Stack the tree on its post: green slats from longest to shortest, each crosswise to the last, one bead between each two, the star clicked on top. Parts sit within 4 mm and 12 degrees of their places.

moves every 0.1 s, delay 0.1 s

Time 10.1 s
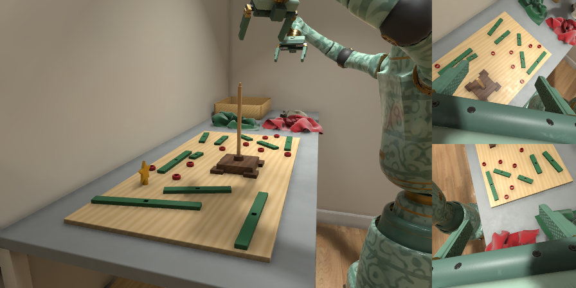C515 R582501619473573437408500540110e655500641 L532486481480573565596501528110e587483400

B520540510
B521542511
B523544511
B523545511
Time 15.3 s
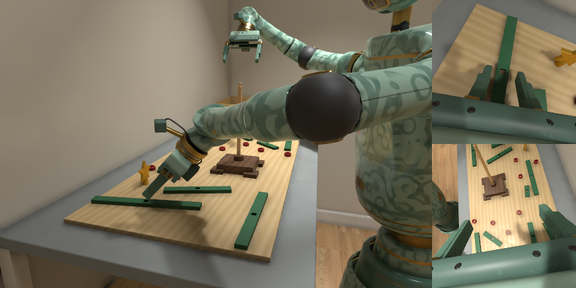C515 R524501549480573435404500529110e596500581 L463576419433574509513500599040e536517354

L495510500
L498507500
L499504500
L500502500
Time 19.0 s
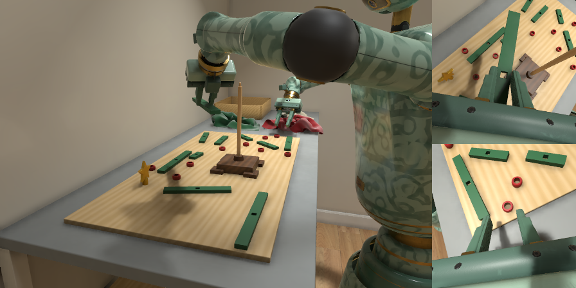C515 R572570585463573443416500554040e651507580 L497525461489573567599500516023e535495360

L518478520500518500500
L519478521500518500500
L518479520500518500500
L518480520500518500500
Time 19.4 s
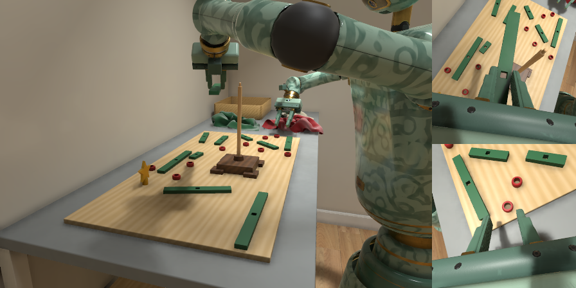C515 R572570585463573443416500554040e651507580 L505516470509573568599500488023e533492370

L517483518500516500500
L512489513500511500500
L508495508500506500500
L504499503501503500500
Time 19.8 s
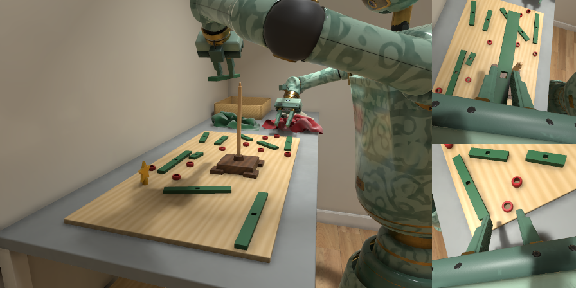C515 R572570585463573443416500554040e651507580 L511511476521573565595500470023e532489378

hold
L500500500500500500500
hold
R499501499 L502500501
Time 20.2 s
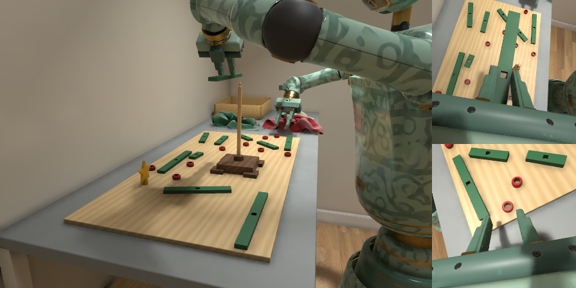C515 R572570585463573443416500554040e651507580 L511511476521573565595500469023e532490378

R494504493 L507500503
R489508487 L513501506
R489511486 L517502509
R491512488e495505502 L518503510
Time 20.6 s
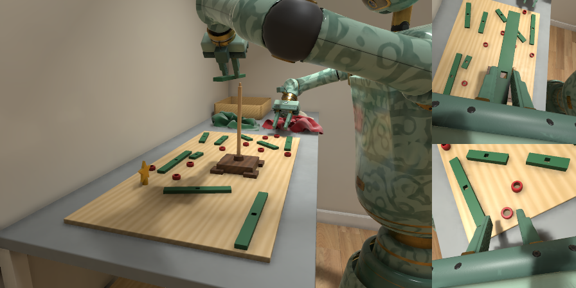C515 R568573581463573443416500554040e649507580 L516512479521573565595500469023e532490379

R493511491e495506502 L515505508500501500500
R496511494 L511506505
R498509496 L505506502
R499507498 L502506500
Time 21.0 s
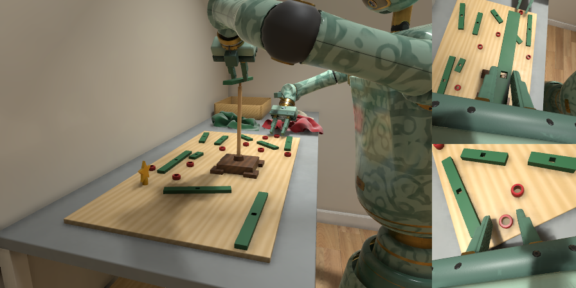C515 R566578578463573443416500554040e647509581 L521514481521573565595500468023e531490379

R500505499 L500506499
R500503499 L500506500
L500505500
L501504500
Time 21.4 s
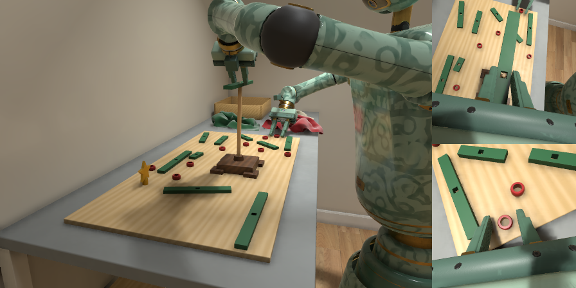C515 R566580577463573443416500554040e646509581 L521517481522573565595500469023e531492379

L501504500
L501503500
L500502499
hold
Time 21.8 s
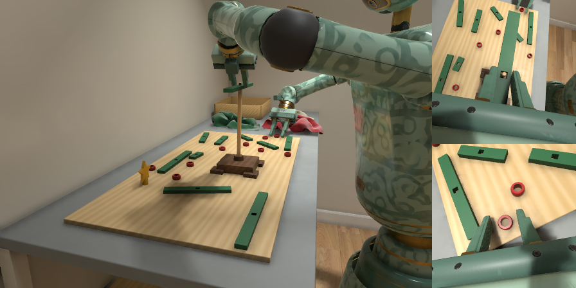C515 R566580577463573443416500554040e646509581 L521519481521573565595500469023e531493378

hold
L501499500
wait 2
R500499501500500500460 L501506500
L501514500
L500527500
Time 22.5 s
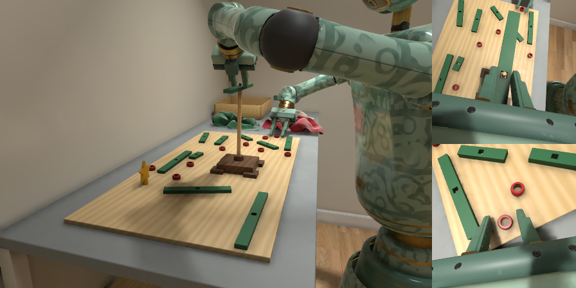C515 R566580578463573443416500554021e646509582 L521521481521573565595500469023e531495378

L500539500
L501547500
L501552499e499525495
R500495498 L500554499
